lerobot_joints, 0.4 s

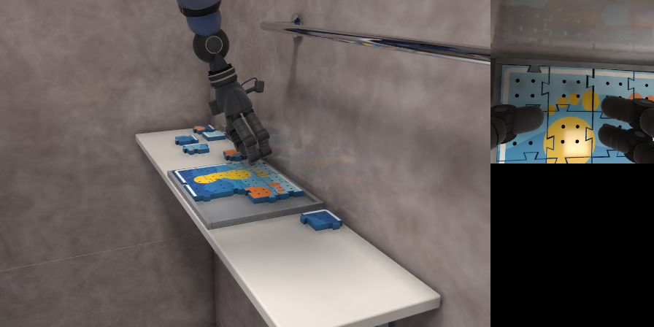R joints 113 22 -124 107 -65 -5 -97, 809 -106 54, 31 -13 -94, -3 -99 13, 53, tips 0 -38 162, 15 36 163, -15 37 164. Torso joints 580. Base. Camera 393 -1073 403, 36 87 -33, 92 -38 0
{"j1.pos": 113.3, "j2.pos": 21.6, "j3.pos": -124.2, "j4.pos": 107.1, "j5.pos": -65.2, "j6.pos": -5.5, "j7.pos": -97.0, "grip.pos": 35, "thumb_x.pos": 0.0, "thumb_y.pos": -38.4, "thumb_z.pos": 162.0, "index_x.pos": 15.2, "index_y.pos": 36.4, "index_z.pos": 163.4, "middle_x.pos": -15.2, "middle_y.pos": 37.0, "middle_z.pos": 164.0, "t1.pos": 579.6, "forward.pos": 0.0, "left.pos": 0.0, "turn_left.pos": 0.0}

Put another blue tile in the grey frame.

{"j1.pos": 111.7, "j2.pos": 9.9, "j3.pos": -123.1, "j4.pos": 103.0, "j5.pos": -68.2, "j6.pos": -11.7, "j7.pos": -86.9, "grip.pos": 34, "thumb_x.pos": 0.0, "thumb_y.pos": -38.2, "thumb_z.pos": 161.7, "index_x.pos": 15.2, "index_y.pos": 35.9, "index_z.pos": 163.4, "middle_x.pos": -15.2, "middle_y.pos": 37.0, "middle_z.pos": 163.9, "t1.pos": 579.7, "forward.pos": -0.1, "left.pos": -0.1, "turn_left.pos": 0.0}
